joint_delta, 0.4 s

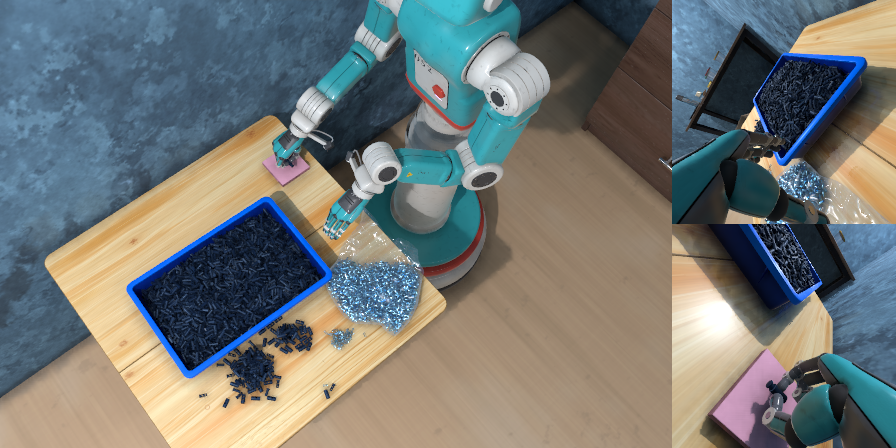R joints -3 13 -8 100 0 -48 18, 314 -163 512, 0 0 -100, 100 -7 0, 0, tips 12 23 71, 13 36 73, 4 29 45, -6 26 40, -14 26 36. L joints 12 4 -27 115 -13 -81 26, 343 52 612, 0 0 -100, -100 0 0, 63, tips 10 8 81, 14 -69 82, 3 -70 83, -8 -70 80, -19 -69 68. Torso joints 163. Camera 765 482 1818, -30 -32 -90, -77 64 3

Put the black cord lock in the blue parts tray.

R489513508597514415497501t501504498i500496498m500500497r500501498l500501499
